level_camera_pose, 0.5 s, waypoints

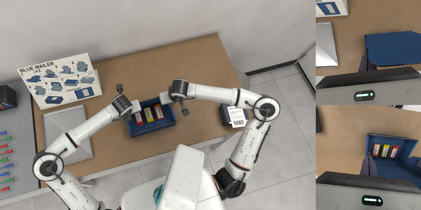R 70 1010 409, -7 98 18, -97 -2 -26, 2. L -134 1009 344, -5 98 19, 93 -2 36, 2. Base. Camera 1181, 1 93 37, 100 -1 0
R518753352493598518403498474002 L466752336495598519593498536002 B500500500

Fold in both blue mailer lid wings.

R521764344483579558405502468000 L468764327481580557595502530000
